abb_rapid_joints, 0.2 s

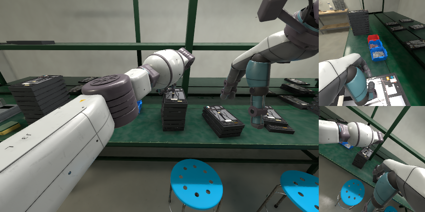R joints 118 52 -40 134 78 -115 67, 567 -196 355, 0 0 -100, 100 0 0, 119, tips 21 -13 152, 30 130 154, 6 130 155. L joints 129 -6 -81 31 53 -98 139, 1044 -30 196, 42 -18 -89, 10 -96 25, 4, tips 24 -40 133, 27 -75 135, 9 -54 93. Torso joints 279. Camera 269 2 507, 88 2 -47, 2 -100 0
T_ROB_R: MoveAbsJ [118.0,52.2,-40.3,134.0,77.7,-115.3,67.3], vmax, fine, tool0;
T_ROB_R: g_MoveTo 119.0;
T_ROB_R: Set_thumb [21.3,-13.5,151.9];
T_ROB_R: Set_index [30.0,129.6,153.6];
T_ROB_R: Set_middle [5.7,130.2,154.5];
T_ROB_L: MoveAbsJ [128.9,-5.8,-80.6,31.0,52.6,-98.3,138.6], vmax, fine, tool0;
T_ROB_L: g_MoveTo 4.1;
T_ROB_L: Set_thumb [24.3,-40.3,133.3];
T_ROB_L: Set_index [26.8,-75.4,134.6];
T_ROB_L: Set_middle [8.6,-54.1,93.1];
Set_torso [279.2];

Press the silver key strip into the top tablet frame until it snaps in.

T_ROB_R: MoveAbsJ [118.0,52.2,-40.3,133.9,77.7,-115.3,67.2], vmax, fine, tool0;
T_ROB_L: MoveAbsJ [128.9,-5.7,-80.5,31.0,52.6,-98.3,138.5], vmax, fine, tool0;
T_ROB_L: g_MoveTo 4.9;
T_ROB_L: Set_thumb [24.3,-40.0,132.8];
T_ROB_L: Set_index [26.3,-76.6,134.8];
T_ROB_L: Set_middle [7.7,-54.2,92.8];
